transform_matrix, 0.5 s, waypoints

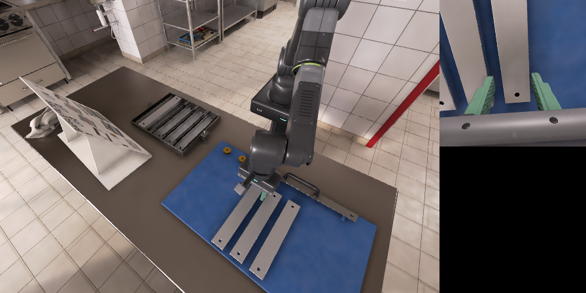R 630 140 925, 0 0 -100, -4 -100 0, 49. Base. Camera 923 223 1510, -51 -37 -78, -57 82 -2
matrix: 0.999 -0.041 0.001 0.630 -0.041 -0.999 -0.004 0.140 0.001 0.004 -1.000 0.925; gripper: 0.049
base: 0.000 0.000 0.000

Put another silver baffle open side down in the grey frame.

matrix: 0.999 -0.041 0.002 0.630 -0.041 -0.999 -0.001 0.134 0.002 0.001 -1.000 0.902
